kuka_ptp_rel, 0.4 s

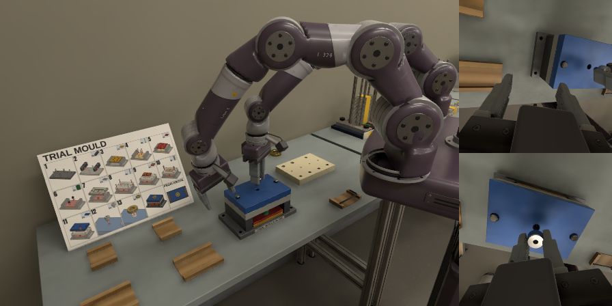R joints -43 48 28 57 0 47 37, 430 152 150, -1 0 -100, 9 -100 0, 25. L joints 27 32 40 72 28 46 -70, 459 310 162, 5 -35 -94, -37 -88 31, 72. Torso joints 860. Base. Camera -5 849 644, 55 -71 -44, -80 -59 -5

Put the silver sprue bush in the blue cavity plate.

R: PTP_REL {A1 0.07, A2 0.46, A3 0.10, A4 -0.19, A5 0.00, A6 -0.36, A7 -0.07}
R: GRIP(14.7)
